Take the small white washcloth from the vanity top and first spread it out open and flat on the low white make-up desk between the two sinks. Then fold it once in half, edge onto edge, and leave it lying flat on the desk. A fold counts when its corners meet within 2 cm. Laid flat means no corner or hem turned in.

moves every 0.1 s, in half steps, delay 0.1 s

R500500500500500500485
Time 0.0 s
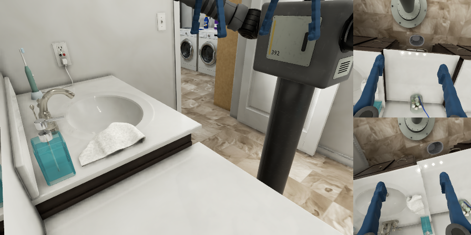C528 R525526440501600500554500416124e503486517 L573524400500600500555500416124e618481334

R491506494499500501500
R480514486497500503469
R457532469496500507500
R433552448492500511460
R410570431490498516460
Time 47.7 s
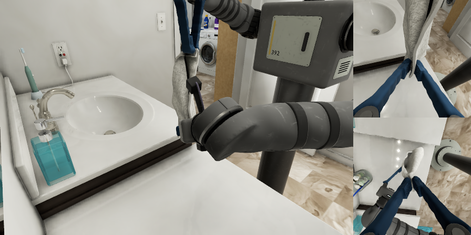C528 R508529384500600500557500582002e518490463 L507578376484550585598500519006e599545334

hold
hold
hold
hold
hold
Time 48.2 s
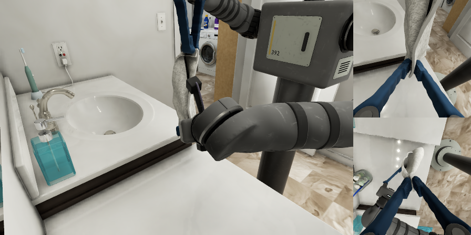C528 R508529384500600500557500582002e518490463 L507578376484550585598500519006e599545334

hold
hold
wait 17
R496500499499498501500 L500500494
R486504494497494503500 L498496482494496500500
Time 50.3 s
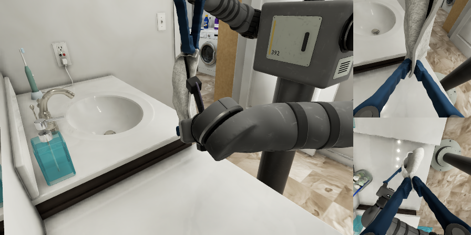C528 R508529384500600500557500582003e518490463 L507578376484550585598500519006e599545334

R469512489493484504500 L497492458486490500500
R442524479487472507500 L492484422473482499500
R419538468482460510500 L488478390463474497500
R399552457477452512500e477556500 L483470366455468498500
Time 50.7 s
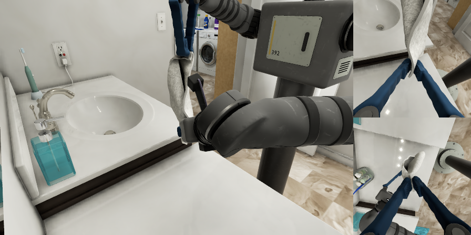C528 R501532382498600495547505588002e516492463 L506576367478558578597502526006e602541332

R392566447475446514500 L480468354450464496500
R389580439475444517500 L478466355449462498500
R393592434475444520500 L473468359449460498500
R400600430476446521500 L471470367449460498500
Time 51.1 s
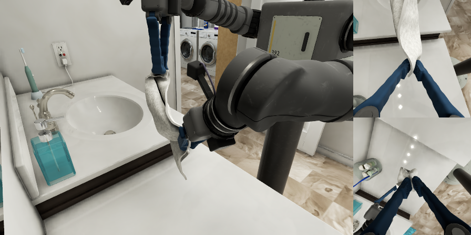C528 R485543374495598482519519596002e514502461 L502571345466576555590509542006e605531329

R407606426478448523500 L468474376449462498500
R416606426480452523500 L465478390452466498500
R426600430482458521500 L467480406458470498500
R443584441485466519500 L474484427466476500500
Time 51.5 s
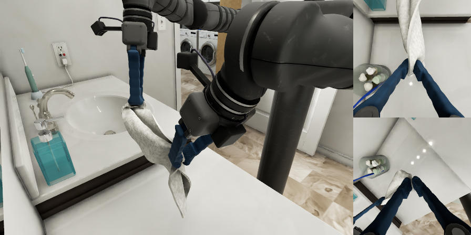C528 R472558363491595470491529595002e517512454 L497568327460587528581520555006e604523329

R460562455487476516500 L481488448475482500500
R477538472
L494496486493494501490
R494506494
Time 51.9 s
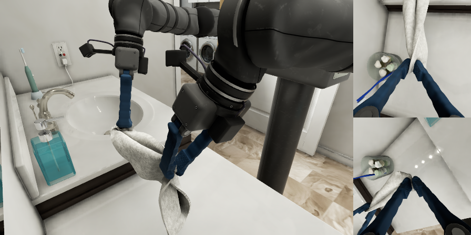C528 R467566358488593464480533592002e521516449 L495566321458589516577526558006e603520330

hold
hold
hold
R500500500
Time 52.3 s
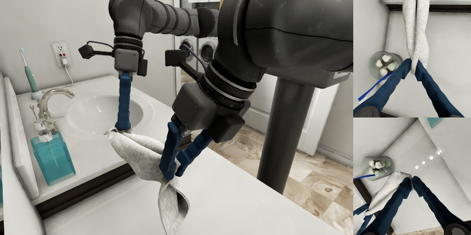C528 R466566357488593464479533592002e521517449 L495566321458589515577526558005e603520329

hold
hold
hold
hold
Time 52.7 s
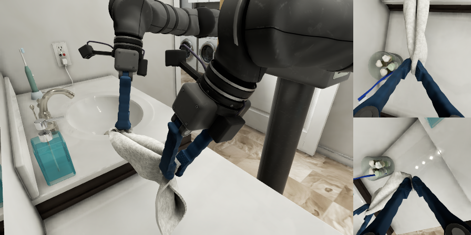C528 R466566357488593464479533592003e521517449 L495566321458589515577526559005e603520329

hold
hold
hold
hold
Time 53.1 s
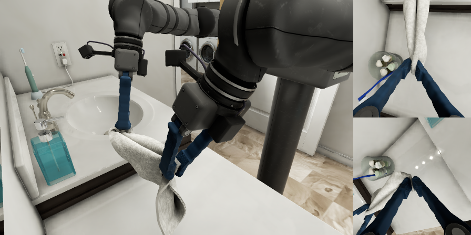C528 R466566357488593464479533592002e521517449 L495566321458589515577526559005e603520329

hold
hold
hold
hold
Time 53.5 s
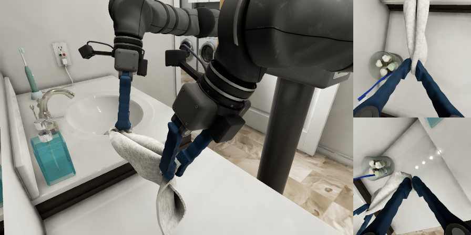C528 R466566357488593464479533592003e521517449 L495566321458589515577526559005e603520329

hold
hold
hold
hold
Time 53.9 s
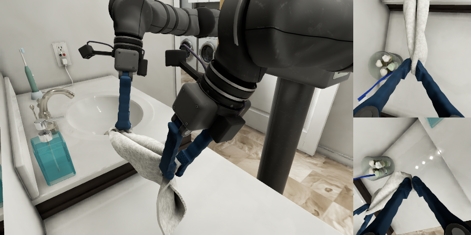C528 R466566357488593464479533592003e521517449 L495566321458589515577526559005e603520329

hold
hold
hold
hold
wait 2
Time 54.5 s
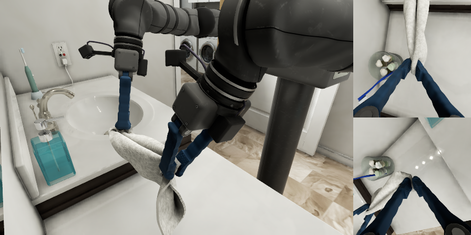C528 R466566357488593464479533592003e521517449 L495566321458589515577526559005e603520329

hold
hold
hold
hold
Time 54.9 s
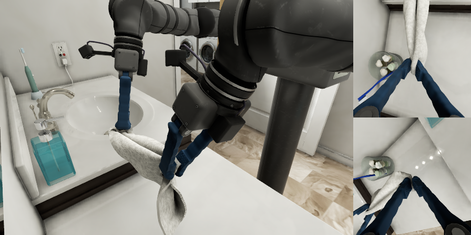C528 R466566357488593464479533592003e521517449 L495566321458589515577526559005e603520329

hold
hold
hold
hold
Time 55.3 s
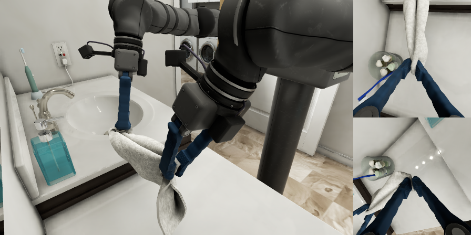C528 R466566357488593464479533592003e521517449 L495566321458589515577526559005e603520329

hold
R504494504503500500500 L503502508503500500500
R510484513506502497500 L507506515507502501500
R523468525508504494500 L513514532514502503500
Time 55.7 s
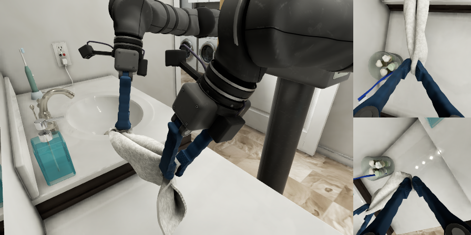C528 R467566358488593464480533592003e521516449 L495566321458589516577526559005e604521329

R533450538513506493500 L520518548523504505500
R547436549517508491500 L526524568531506508500
R558422558520510489500 L530526583537506511500
R568416559523512488500 L533528594540506511500
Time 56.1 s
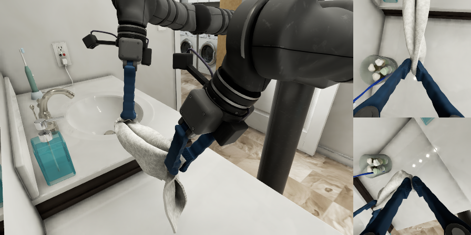C528 R472559363490595470484528595003e517511455 L498569329456586526577522560005e609527326

R573414560523512488500 L533526603543508511500
R578414557524512487500 L529524610544508512500
R581416554525514488500 L528522614547508512500
R585418550525514488500 L525518617547508512500
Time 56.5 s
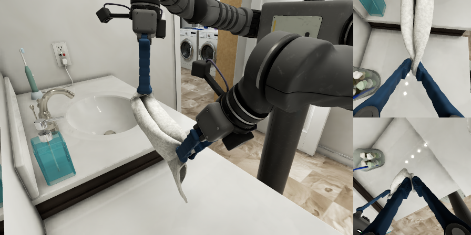C528 R482546371494598481491518598003e516502459 L503573344452575545578513561005e617537324

R588420547524514490500 L522516620547508512500
R584430540524512490500 L519512614543508511500
R575438535523510491500 L515508605537506511500
R561454526518508493500 L511504583528504508500
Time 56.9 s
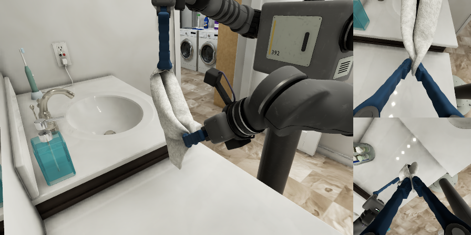C528 R495534378498600494499506600003e520492459 L506576362450560563580504560005e622547324

R544466518513506496500 L508502561521504507525
R527480510 L505500535
L503500517507502501500
hold
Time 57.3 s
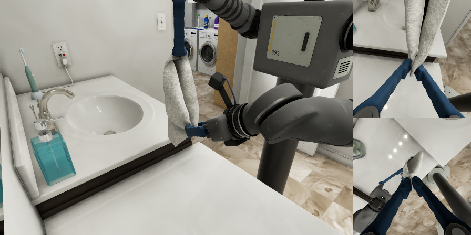C528 R502529381500600500502500600003e523488458 L507576371449551570581500559005e623552325

R501500501 L501500501
L503500497
L504498496
L507494490
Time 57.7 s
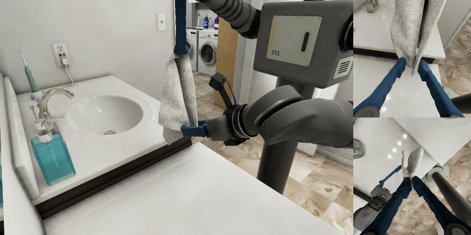C528 R502529381500600501502499600003e523488458 L508576371450550570581500558030e624552325

L510490487
L513486482
L514486480
L514486480
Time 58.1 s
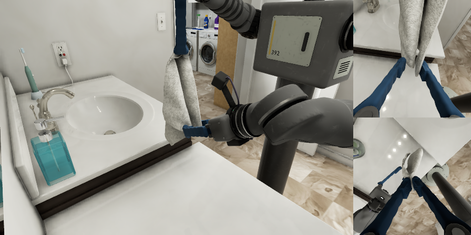C528 R502529381500600501502499600003e523488458 L509575369450550570581500559030e625551324

L511488483
L508492489
hold
hold
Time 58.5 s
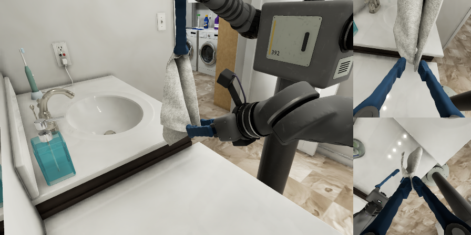C528 R502529381500600501502499600003e523488458 L511573367450550570581500559030e627550324

hold
hold
hold
hold
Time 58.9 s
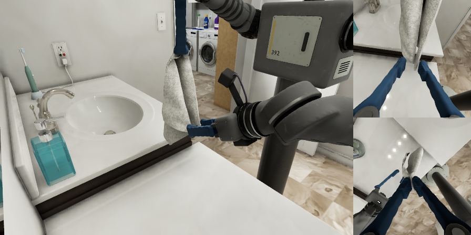C528 R502529381500600501502499600003e523488458 L511573367450550570581500558030e627550324

hold
hold
hold
hold
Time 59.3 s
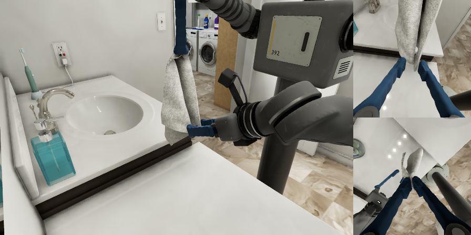C528 R502529381500600501502499600003e523488458 L511573367450550570581500558030e627550324

hold
hold
hold
hold
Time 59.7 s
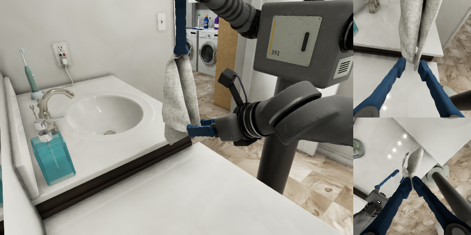C528 R502529381500600501502499600003e523488458 L511573367450550570581500558030e627550324

hold
hold
hold
hold
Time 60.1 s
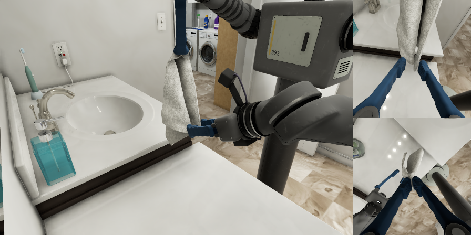C528 R502529381500600501502499600003e523488458 L511573367450550570581500558030e627550324

hold
hold
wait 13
L501500501500500500495
L503502503500500500489
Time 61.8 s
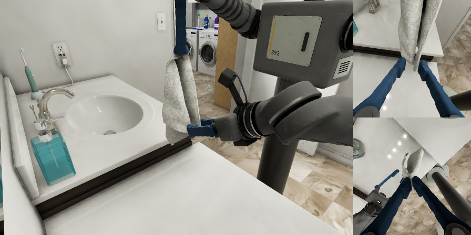C528 R502529381500600501502499600003e523488458 L511573367450550570581500558030e627550324

L504504504
L506506506500500500486
L507508507
L509508508
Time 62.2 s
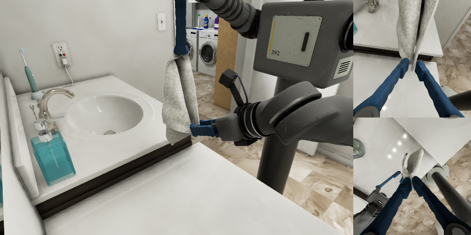C528 R502529381500600501502499600003e523488458 L512574368450550570581500558016e628550324

L503510511
L497512514
L493512516
L493510513
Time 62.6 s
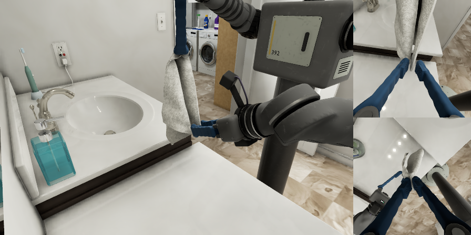C528 R502529381500600501502499600003e523488458 L512575369450550570581500558016e628551324

L494506509
hold
hold
hold
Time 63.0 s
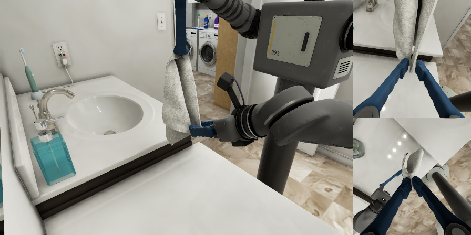C528 R502529381500600501502499600003e523488458 L511576371450550570581500558016e627552324

hold
L497504503
L496508504500500500484
hold
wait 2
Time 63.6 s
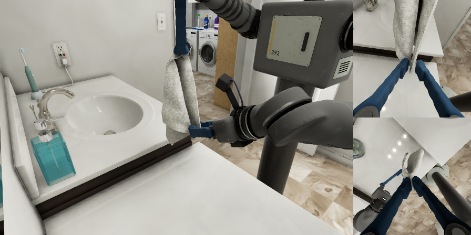C528 R502529381500600501502499600003e523488458 L511577371450550570581500558011e627552325

hold
hold
hold
hold
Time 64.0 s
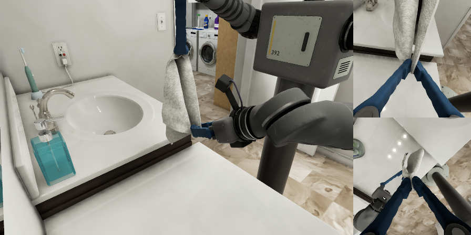C528 R502529381500600501502499600003e523488458 L511577371450550570581500558002e627552325

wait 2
R490504496497500500500 L498496487496498499500
R477510492493498501500 L495492468489498497500
R453524482487494504500 L488484435477496495500
R432538472480490506500e472544506 L482476407469494492500
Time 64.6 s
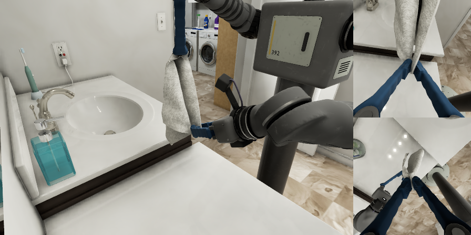C528 R500529380500600499501501600003e522489458 L510576369449553568581501559002e626550324

R416554463476488507500 L476470384459494488500
R408568454473486510500 L472466372455492486500
R405580448472486512500 L468466367450492485500
R408590443473486513500 L465468367449490486500
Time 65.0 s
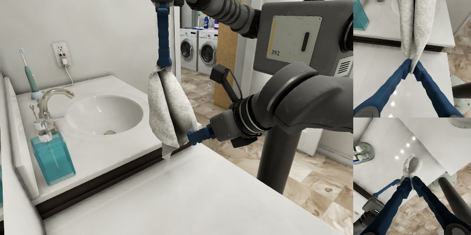C528 R488538375497599488495512599003e518498458 L507572352451568555579508560002e620538323

R413598440473486513500 L462474376449490486500
R419604437473486513500 L461478383450490488500
R427604437475486512500 L458482394453492488500
R434602438476488513500 L461484406457492489500
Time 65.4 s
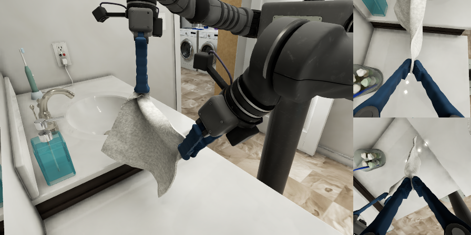C528 R475552367493597475487524596003e517509455 L501568333454582534577518561002e611527325

R449584447482490510500 L467488425465494490500
R461564459486494509500 L476492445473494493500
R479538473 L484496468
hold
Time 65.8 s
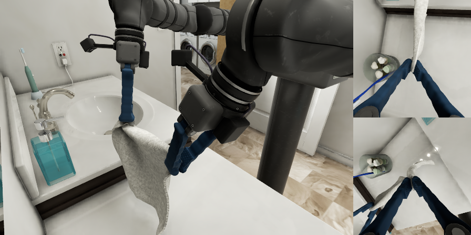C528 R467565359490593466481532593003e521516450 L496567322458589517577525559002e604521329

R494508494497500503500
hold
hold
hold
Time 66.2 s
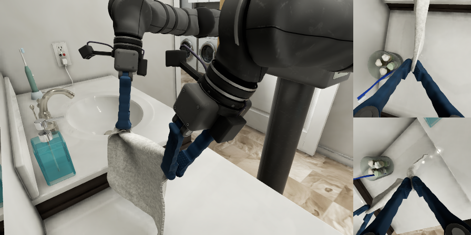C528 R467567358489593464480533592003e521517450 L495566321458590515576526559002e603521329

hold
hold
hold
hold
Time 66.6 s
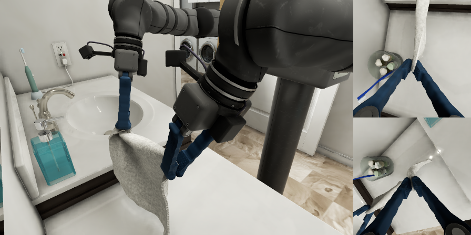C528 R466567358489593464480533592003e520517450 L495566321458590515576526559002e603521329

hold
hold
hold
hold
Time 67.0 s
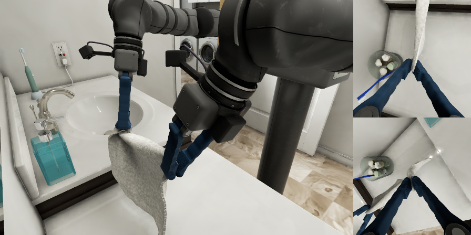C528 R466567358489593464480533592003e520517450 L495566321458589515576526559002e603521329

hold
hold
hold
hold
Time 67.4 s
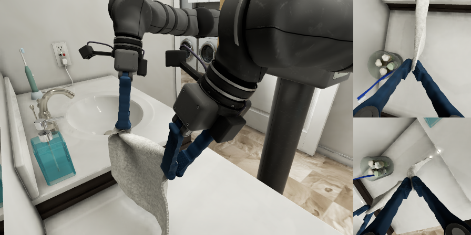C528 R466567358489593464480533592003e520517450 L495566321458589515576526559002e603521329

hold
hold
hold
hold
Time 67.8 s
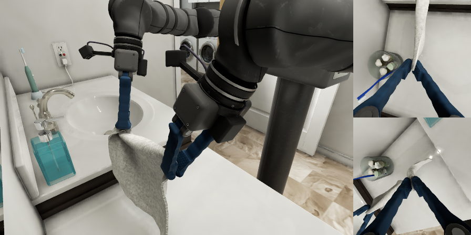C528 R466567358489593464480533592003e520517450 L495567321458589515576526559002e603521329

hold
hold
hold
hold
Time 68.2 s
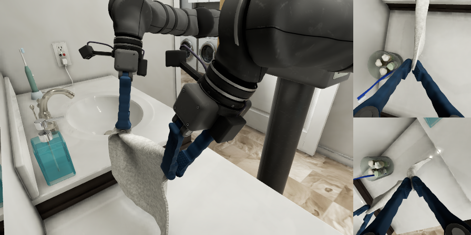C528 R466567358489593464480533592003e520517450 L495566321458589515576526559002e603521329

hold
hold
hold
hold
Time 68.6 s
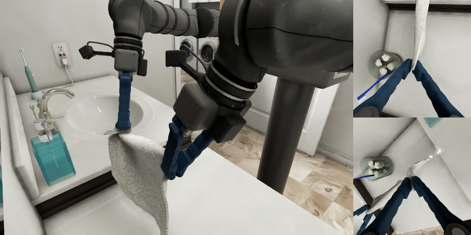C528 R466567358489593464480533592003e520517450 L495566321458589515576526559002e603521329

hold
hold
hold
hold
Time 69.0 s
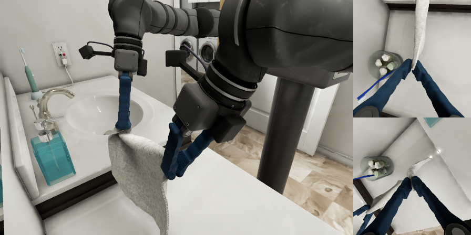C528 R466567358489593464480533592003e520517450 L495566321458589515576526559002e603521329

hold
hold
R503508500 L503508503
R507520504 L509520508
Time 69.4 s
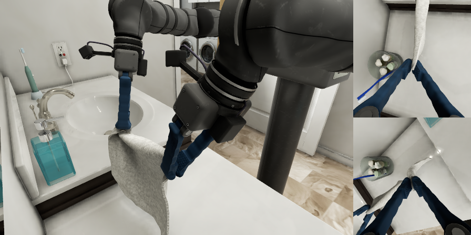C528 R466567358489593464480533592003e520517450 L495566321458589515576526559002e603521329

R520538514 L520540517
R533556524 L534558525
R551570539499498499500 L550572538
R564580549e434578601 L563580548
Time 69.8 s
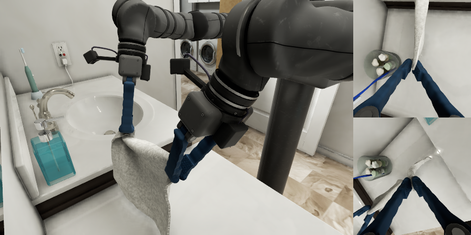C528 R469572360488593465480533592003e512523460 L499572323458590515576526559002e609525326

R574586559 L571584556
R580590562 L578586560
R581592563 L581592560
R584596563 L583594562
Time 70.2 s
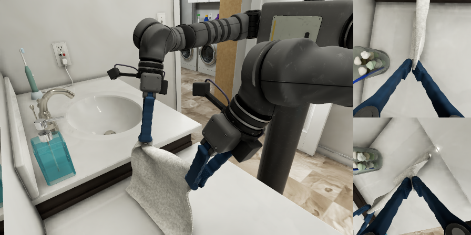C528 R480585368488592464480533592003e504535475 L509585331458589514576526559002e622532322

R584596563 L584596563
R583596564 L583594564501502499500
R583592564 L583592564500502497500
R583588564503500497500 L583588564501502496500
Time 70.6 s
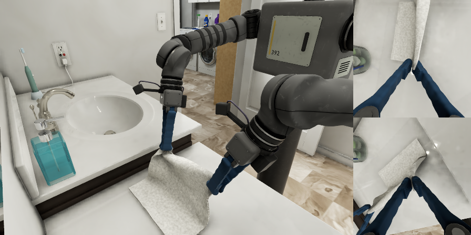C528 R492600378488593464480533592003e502546486 L522600340458590515576526559002e633539320

R583584564 L584584563501500493500
R583580564506500497500 L584578563503500491500
R581572563 L583570562501500493500
R578564560506500497500 L578562560501500493500
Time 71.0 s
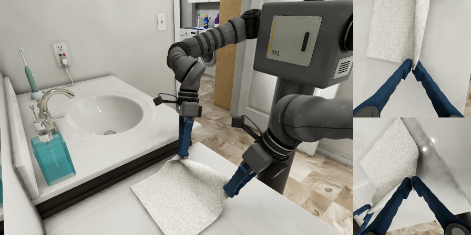C528 R505612388489593465480532593003e502553494 L534612350461591515577523559002e641543320

R573550555 L573550555
R561536549 L564538549501500496500
R548524539 L550524538
R534514528 L536514527
